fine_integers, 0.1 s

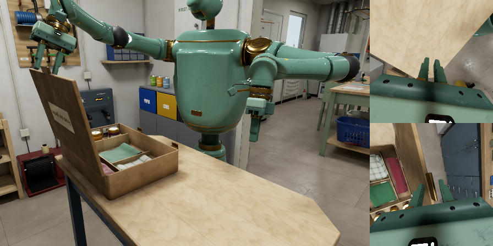R 717 -172 380, 45 16 -88, 89 -18 42, 37. L 385 360 182, 17 2 -98, -98 -10 -17, 13. Base. Camera 1068 577 438, -78 -55 -30, -58 82 1
71721,-17228,37954,21865,18828,6801,3707,38541,35954,18188,-22275,20207,-1747,1327,0,0,0

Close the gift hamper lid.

71297,-17087,37795,21837,18824,6774,3241,38531,35959,18187,-22270,20204,-1749,1327,-1,4,3
